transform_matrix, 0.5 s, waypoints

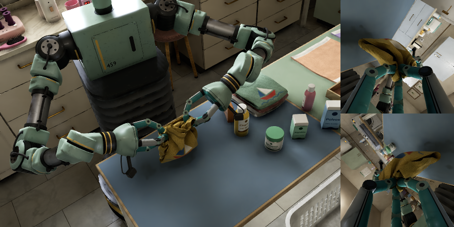R 499 -22 990, 2 92 -38, -90 -15 -40, 3, tips 0 -10 143, 6 5 142, -10 2 143. L 493 72 988, 13 -92 -38, 92 -4 40, 5, tips 0 11 143, 6 -6 142, -11 -3 144. Base. Camera 1124 -199 1704, -68 23 -70, 43 89 -12
right matrix: 0.427 -0.904 0.017 0.499 -0.351 -0.149 0.925 -0.022 -0.833 -0.401 -0.380 0.990; gripper: 0.003; thumb: 0.000 -0.010 0.143; index: 0.006 0.005 0.142; middle: -0.010 0.002 0.143
left matrix: 0.382 0.916 0.125 0.493 0.395 -0.040 -0.918 0.072 -0.835 0.400 -0.377 0.988; gripper: 0.005; thumb: 0.000 0.011 0.143; index: 0.006 -0.006 0.142; middle: -0.011 -0.003 0.144
base: 0.000 0.000 0.000

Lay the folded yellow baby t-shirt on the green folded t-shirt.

right matrix: 0.500 -0.864 0.066 0.471 -0.354 -0.134 0.926 0.005 -0.790 -0.486 -0.373 1.048; gripper: 0.015; thumb: 0.000 0.009 0.131; index: -0.016 -0.010 0.124; middle: 0.016 -0.009 0.124
left matrix: 0.442 0.875 0.196 0.463 0.422 -0.009 -0.907 0.100 -0.792 0.483 -0.373 1.045; gripper: 0.014; thumb: 0.000 -0.008 0.131; index: -0.015 0.009 0.124; middle: 0.016 0.009 0.123
